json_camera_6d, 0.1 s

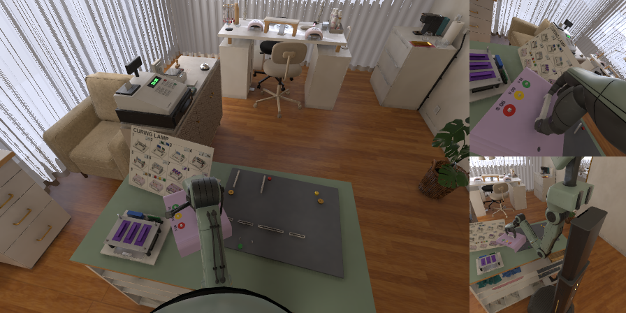R -136 169 799, 1 69 73, -38 -67 64, 46, tips 19 12 149, 19 101 150, 8 54 76, -13 51 67. Base. Camera 921, 0 -70 -72
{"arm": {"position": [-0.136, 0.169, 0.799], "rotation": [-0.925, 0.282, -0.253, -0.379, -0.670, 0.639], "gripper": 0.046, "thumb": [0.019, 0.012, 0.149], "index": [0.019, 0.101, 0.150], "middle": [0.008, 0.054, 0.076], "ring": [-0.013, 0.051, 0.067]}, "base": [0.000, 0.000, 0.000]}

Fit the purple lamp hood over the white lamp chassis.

{"arm": {"position": [-0.189, 0.171, 0.794], "rotation": [-0.850, 0.382, -0.362, -0.526, -0.619, 0.584], "gripper": 0.031, "thumb": [0.021, 0.038, 0.146], "index": [0.021, 0.075, 0.147], "middle": [0.008, 0.054, 0.076], "ring": [-0.013, 0.051, 0.067]}, "base": [0.000, 0.000, 0.000]}
